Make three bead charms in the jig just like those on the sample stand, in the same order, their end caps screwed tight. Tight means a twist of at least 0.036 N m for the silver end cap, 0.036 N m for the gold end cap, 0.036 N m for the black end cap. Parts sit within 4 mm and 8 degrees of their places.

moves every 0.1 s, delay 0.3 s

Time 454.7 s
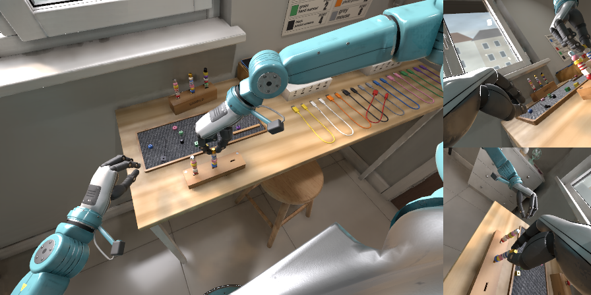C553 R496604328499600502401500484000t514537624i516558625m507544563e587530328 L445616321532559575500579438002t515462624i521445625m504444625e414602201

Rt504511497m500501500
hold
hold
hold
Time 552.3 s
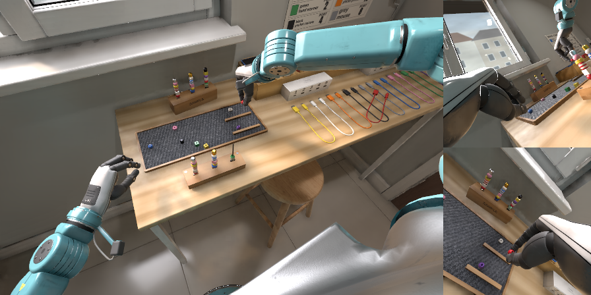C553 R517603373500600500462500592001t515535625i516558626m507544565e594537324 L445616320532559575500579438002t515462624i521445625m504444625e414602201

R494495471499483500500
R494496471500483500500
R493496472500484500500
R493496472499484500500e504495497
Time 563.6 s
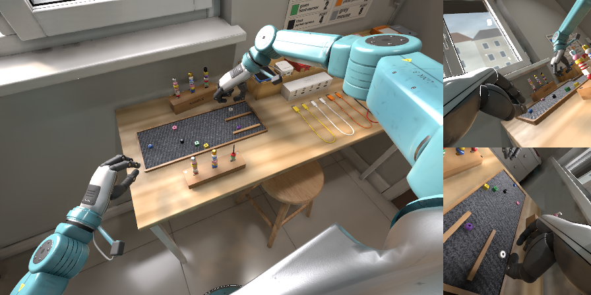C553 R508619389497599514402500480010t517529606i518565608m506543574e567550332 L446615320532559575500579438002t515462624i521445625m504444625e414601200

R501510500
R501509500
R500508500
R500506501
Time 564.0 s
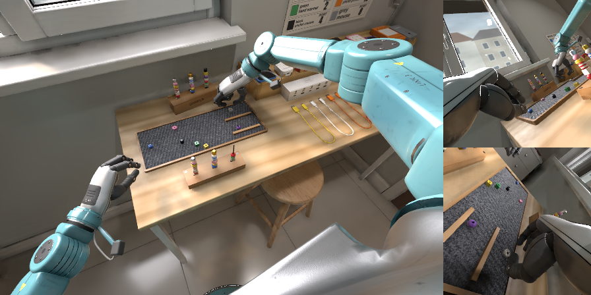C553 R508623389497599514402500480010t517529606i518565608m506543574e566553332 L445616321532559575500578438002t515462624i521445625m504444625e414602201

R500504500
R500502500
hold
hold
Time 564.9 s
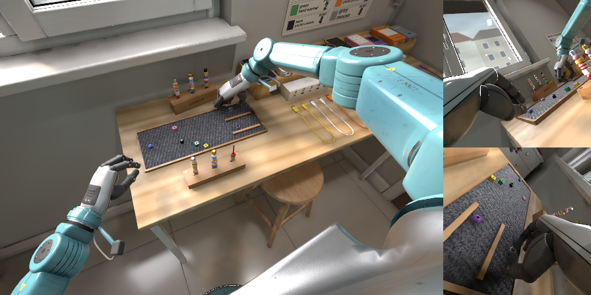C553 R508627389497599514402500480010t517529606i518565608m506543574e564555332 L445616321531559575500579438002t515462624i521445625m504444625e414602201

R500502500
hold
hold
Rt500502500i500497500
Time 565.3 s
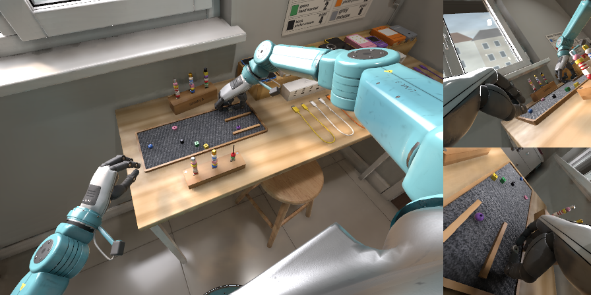C553 R509628389497599514402500480010t517529606i518565608m506543574e563556331 L445616321532559575500579438002t515462624i521445625m504444625e414602201

Rt500504500i500495500
hold
Rt500503500i500495500
Rt500502500i500495500
Rt500501500i500497500
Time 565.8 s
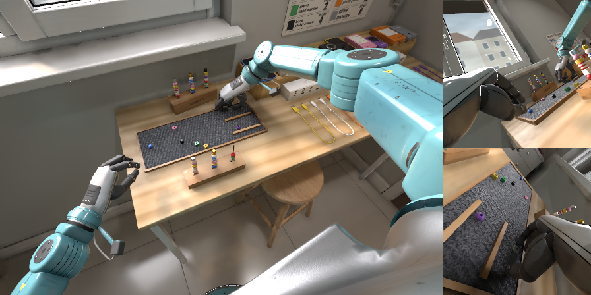C553 R509629389497599514402500480008t517531606i518563608m506543574e563556331 L445616321532559575500579438002t515462624i521445625m504444625e414602201

Rt500499499i500498498m500501499
Rt501501498i501497497m500500497
hold
Rt501504499i501497499m500500497
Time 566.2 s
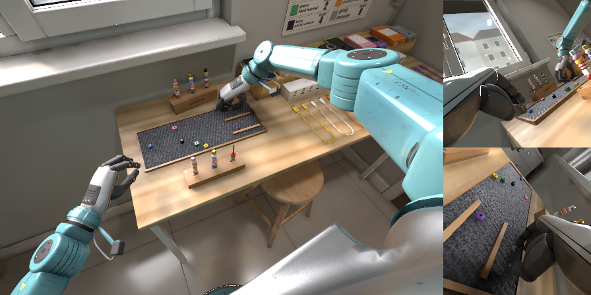C553 R509629389497599514402500480004t517533607i518559609m506543574e563556332 L445616321532559575500579438002t515462624i521445625m504444625e414602201

Rm500500497
Rm500500497
Rm500500497
R500501500m500500497
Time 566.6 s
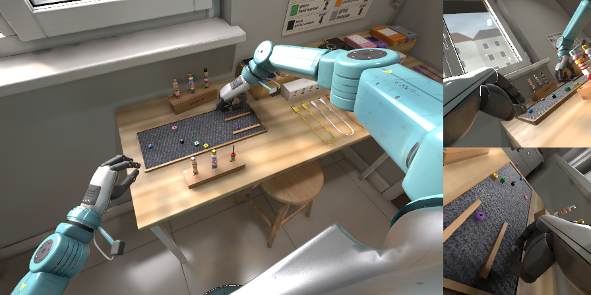C553 R509629389497599514402500480003t518533606i519559607m506543571e563556332 L445616321532559575500579438002t515462624i521445625m504444625e414602201

R500499500
R500496500m500501498
R500493500
R500490500
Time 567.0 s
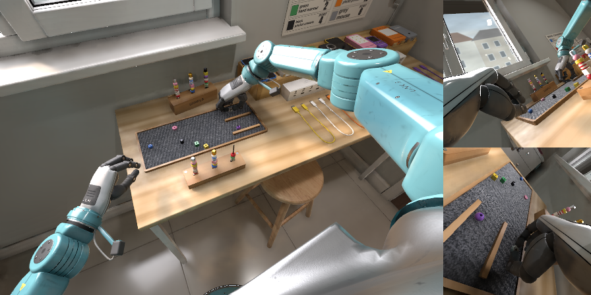C553 R509628389497599514402500480003t518533606i519559608m506543568e563556332 L445616321532559575500579438002t515462624i521445625m504444625e414602201

R500490499
R500491500
R500494500
hold
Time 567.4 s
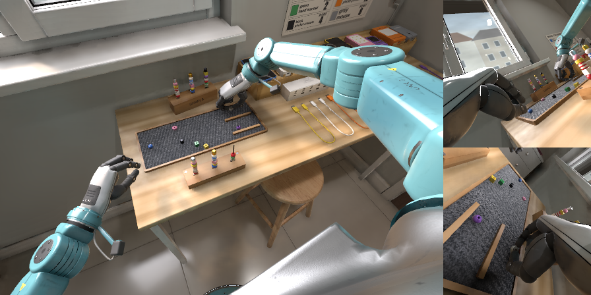C553 R509626389497599514402500480003t518533606i519559608m506544565e565555332 L445616321532559575500579438002t515462624i521445625m504444625e414602201

hold
hold
R500495497500501500500
R500491494500502500500
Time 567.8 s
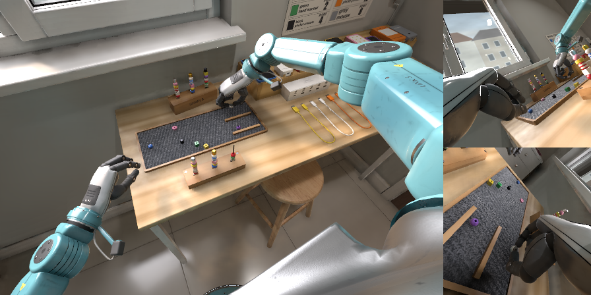C553 R509623389497599514402500480003t518533606i519559608m506544565e566553332 L445616321532559575500579438002t515462624i521445625m504444625e414602201

R501485489500503500500e522485499
R501483485500505500500
R501480481500506500500
R501480477499507500500
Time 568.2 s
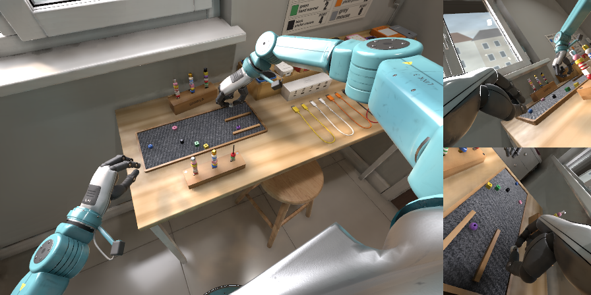C553 R509621387497599514402500482003t518533606i519559608m506544565e569552332 L445616321532559575500579438002t515462624i521445625m504444625e414602201

R500480475499508500500
R499480475500509500500
R498482474500509500500
R499485472499510500500
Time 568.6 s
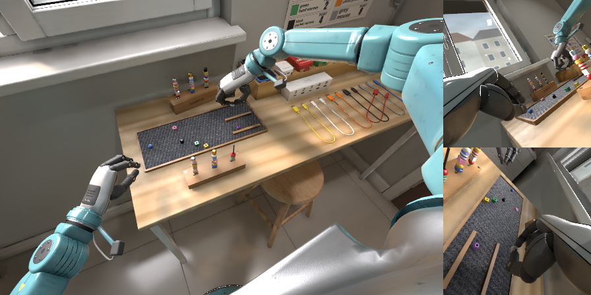C553 R509612379499599514400500491003t518533606i519559608m506544565e580544330 L446615320532559575500579438002t515462624i521445625m504444625e413602200

R499489470499510500500e517486492
R499491468499511500500
R499493467499511500500
R499493467500512501500
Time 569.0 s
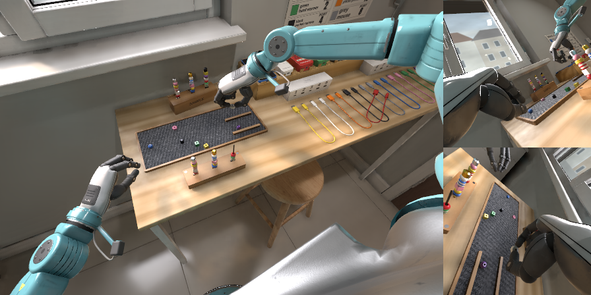C553 R509605367501599514400501505003t518533606i519559608m506544565e590538326 L446615320532559575500579438002t515462624i521445625m504444625e413602200

R499494468500512500500
R498495469499511500500
R498496469499511500500
R499497469499510500500
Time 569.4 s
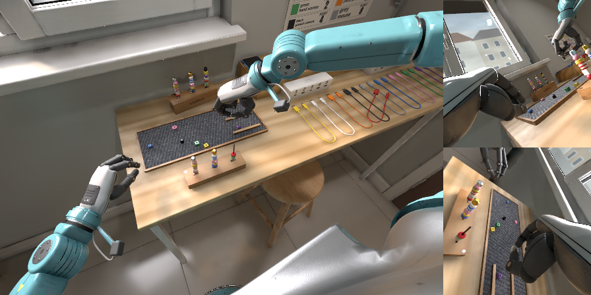C553 R509602355503599514402500519003t518533606i519559608m506544565e596534323 L446615320532559575500579438002t515462624i521445625m504444625e413601200

R501499471499509500500
R503502475499507500500
R502502482500505500500
R500502489500503500500
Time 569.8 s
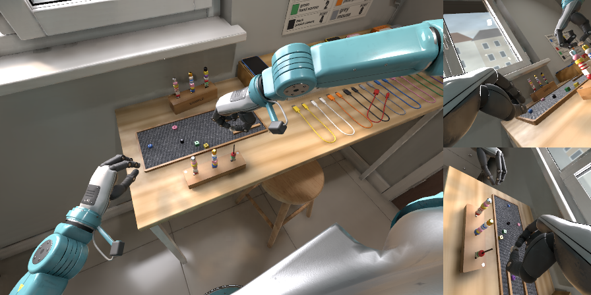C553 R508600341505599513406501535003t518533606i519559608m506544565e599534321 L446615320532559575500579438002t515462624i521445625m504444625e413601200

R499503495
R499505498
R500506500
R500505501
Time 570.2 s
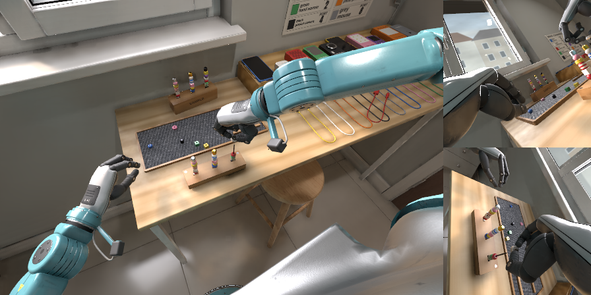C553 R509601334506599512409500541003t518533606i519558607m506544565e599536320 L446615320532559575500579438002t515462624i521445625m504444625e413601200

R500504500e498498501
hold
R500501500500501500500t501504498i500497500m500500499
hold
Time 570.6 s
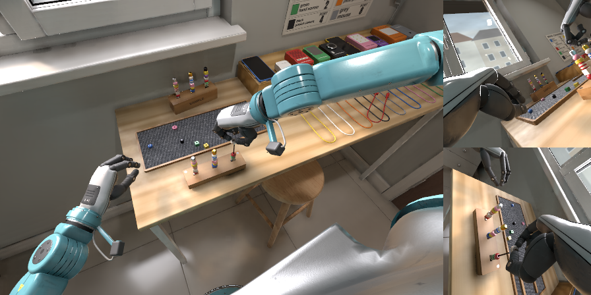C553 R509603334506599512409501541003t518533606i519558607m506544565e599537321 L446615320532559575500579438002t515462624i521445625m504444625e413601200

hold
hold
R501500500
hold
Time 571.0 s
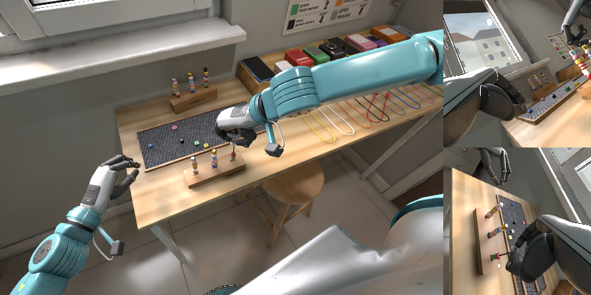C553 R509604334506599512409501542003t518533606i519558608m506544565e598536321 L446615320532559575500579438002t515462624i521445625m504444625e413601200

R502501500
hold
R501502500
hold
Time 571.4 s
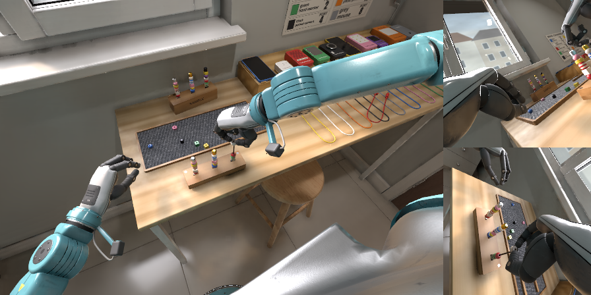C553 R509604334506599512409501542003t518533606i519558608m506544565e599536321 L446615320532559575500579438002t515462624i521445625m504444625e413601200

hold
hold
R499500500
R499501501
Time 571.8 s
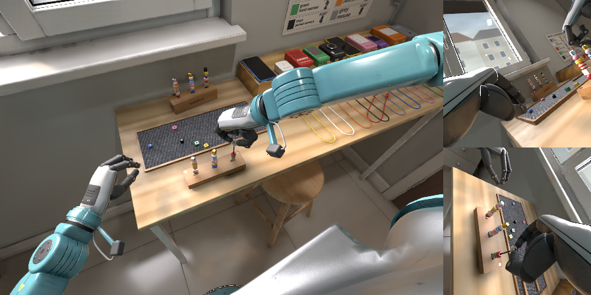C553 R510604334506599512409501542003t518533606i519558608m506544565e599536321 L446615320532559575500579438002t515462624i521445625m504444625e413601200

R499503501
R500504500
R500505499
R500504500
R500504500
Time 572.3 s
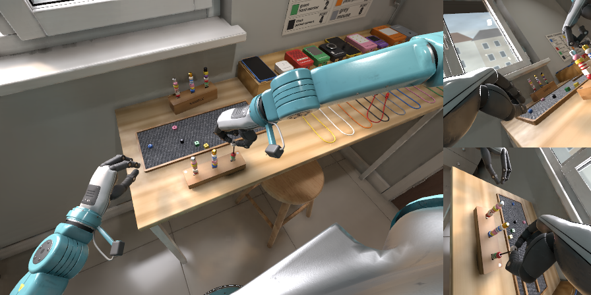C553 R509605334506599512409501542003t518533606i519558609m506544565e599537321 L446615320531559575500579438002t515462624i521445625m504444625e413601200

R500504500
hold
hold
hold
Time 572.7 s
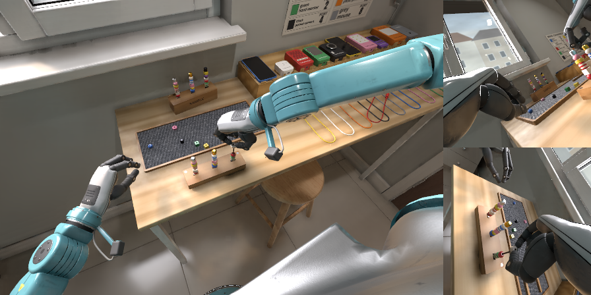C553 R509607334506599512409501542003t518533606i519558609m506544565e598537321 L446615320531559575500579438002t515462624i521445625m504444625e413601200

Rt500502499i500498499
Rt500499500i500499500
Ri500501500
Rt500498500i500502500
Rt500498500i500503500
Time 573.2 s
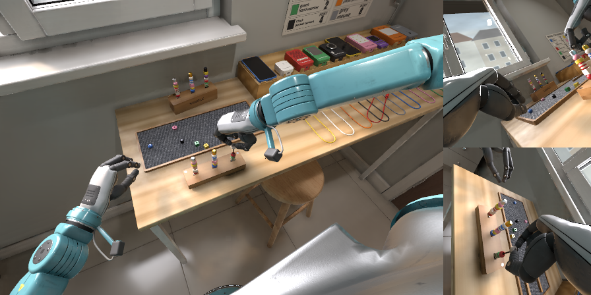C553 R509607334506599512409501542003t518533606i518558608m506544565e598538321 L446615320531559575500579438002t515462624i521445625m504444625e413601200

Rt500496501i500506500m500500502
Rt499497500i499505500m500499505
Ri499503499m500500506
Rm500500506
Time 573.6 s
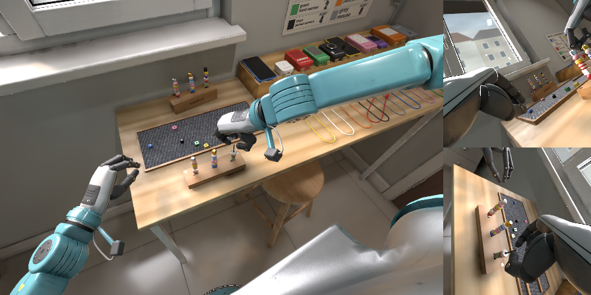C553 R509607334506599512409501542007t518531607i518561609m506544565e598538321 L446615320532559575500579438002t515462624i521445625m504444625e413601200

Rm500500505
hold
hold
R500494501t500501500m500500501
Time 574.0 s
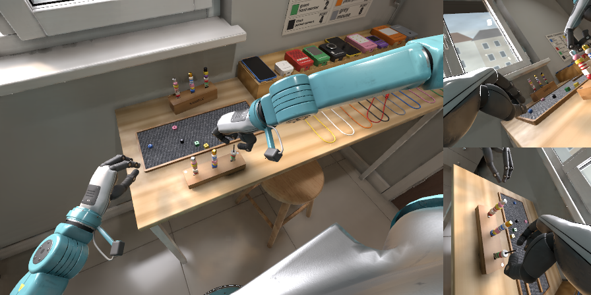C553 R509607334506599512409501542011t518528606i517565608m506544572e598538321 L446615320532559575500579438002t515462624i521445625m504444625e413601200

R500488502500499500500
R501490509499495500500
R503496516499490499500
R504500520498486500500
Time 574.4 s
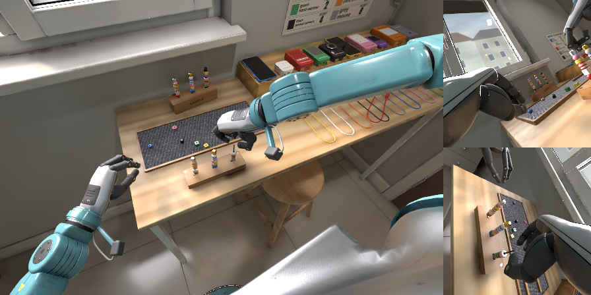C553 R509607334506599512409501542011t518528606i517565608m506543574e598537321 L446615320532559575500579438002t515462624i521445625m504444625e413601200

R503500521497484500500
R503500522497483500500
R504501522497483500500
R504502522497483500500
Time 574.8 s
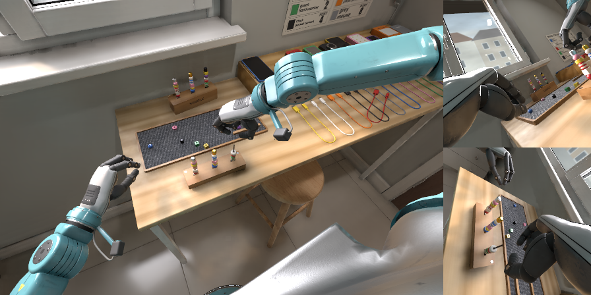C553 R510604339506599511405502530010t518529607i517565608m506543574e600535320 L446615320532559575500579438002t515462624i521445625m504444625e413601200

R504502522497482500500e489499507
R503505522497482501500
R503508523497483501500
R503513523498483500500
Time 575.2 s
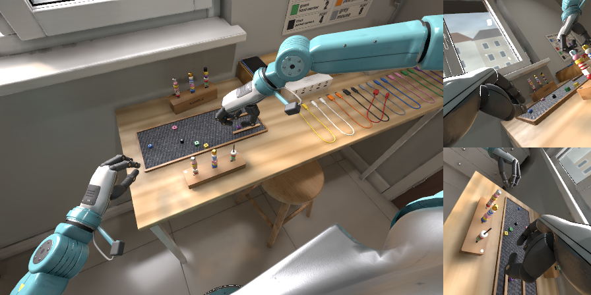C553 R512605349503600508400503507010t518529607i517565608m506543574e598534322 L446615320531559575500579438002t515462624i521445625m504444625e413601200

R503516523498482500500
R504523523498483500500
R504528523498485500500
R503531517499490500500e473518509
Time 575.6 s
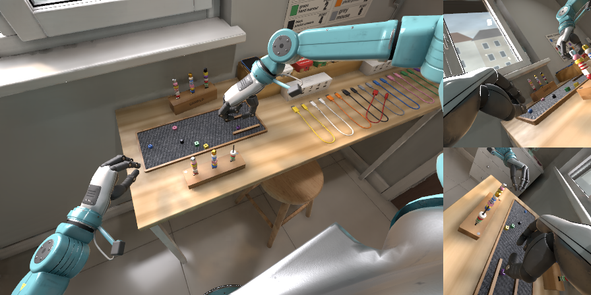C553 R513609359501600503402502479010t518529607i517565608m506543574e591537326 L445616321531559575500578438002t515462624i521445625m504444625e414602201

R502529509500494500500
R501522503
R500514501
R500507500
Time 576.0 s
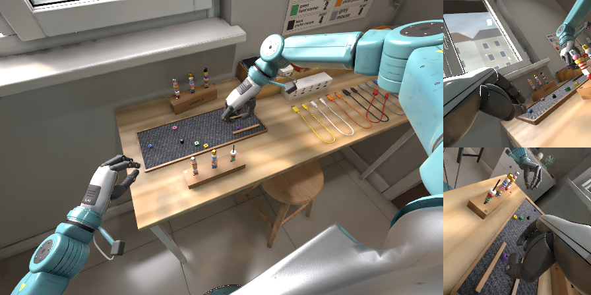C553 R514621367500600500408500461010t518529607i517565608m506543574e579545330 L445616320531559575500578438002t515462624i521445625m504444625e414602200

hold
hold
hold
R501502500
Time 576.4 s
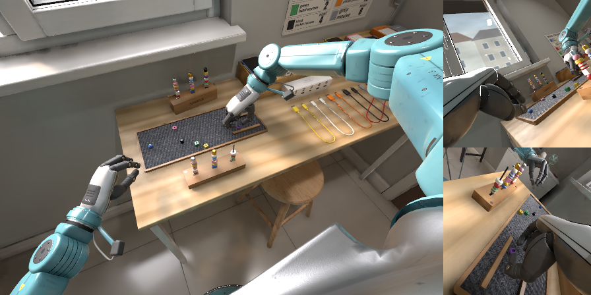C553 R514626367500600501408500460010t518529607i517565608m506543574e576549331 L445615320531559575500579438002t515462624i521445625m504444625e413602200

R501504500
R501506500
R500506500
R499504500
R499502500
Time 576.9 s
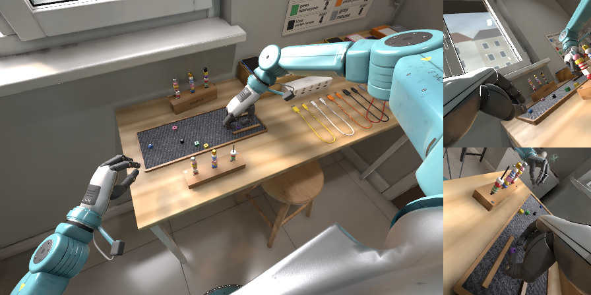C553 R515626367500600501408501460010t518529607i517565608m506543574e576549331 L446615320531559575500579438002t515462624i521445625m504444625e413602200

hold
hold
Rt500502500i500497500
Rt500505500i501495500
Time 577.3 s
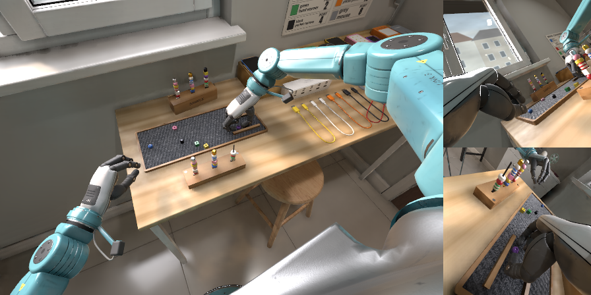C553 R514628367500600501408501460010t518529607i517565608m506543574e576550330 L446615320532559575500579438002t515462624i521445625m504444625e413602200

hold
Ri501495500
Ri500495500
Rt500501500i500495500
Rt500499499i500499499
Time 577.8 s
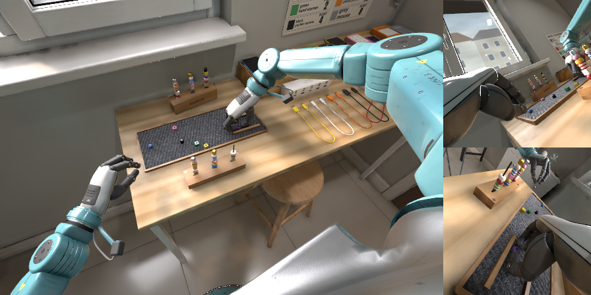C553 R514628367500600501408501460005t518533607i518561608m506543574e576550330 L446615320532559575500579438002t515462624i521445625m504444625e413602200

Rt500501498i500498498m500500497
hold
Rt501504499i501497499m500500497
Rm500500497
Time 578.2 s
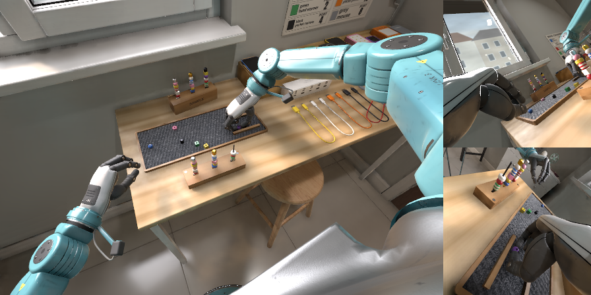C553 R514628367500600501408501460003t517533607i518558608m506543574e576550331 L446615320532559575500579438002t515462624i521445625m504444625e413602200

Rm500500497
R500501500i500496499m500500497
Rm500500497
R500500500
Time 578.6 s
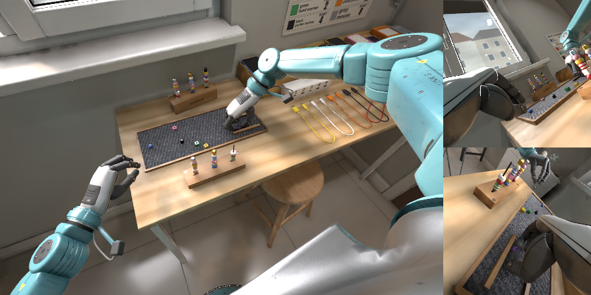C553 R514628367500600501408501460002t518534606i519558608m506543570e576550331 L446615320532559575500579438002t515462624i521445625m504444625e413602201

R500497500m500501497
R500494500
R501491500
R501490499
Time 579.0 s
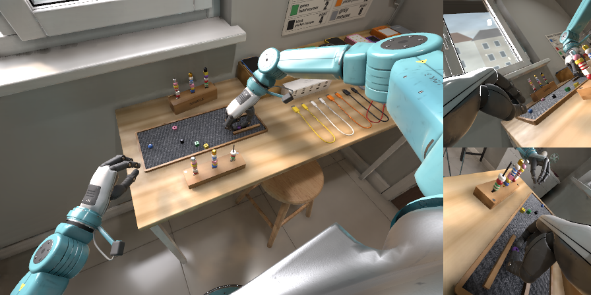C553 R514628367500600501408501460002t518534606i518557608m506544567e576550331 L446615320532559575500579438002t515462624i521445625m504444625e413602201

R500490499
R500493500
hold
R500499500499500500500
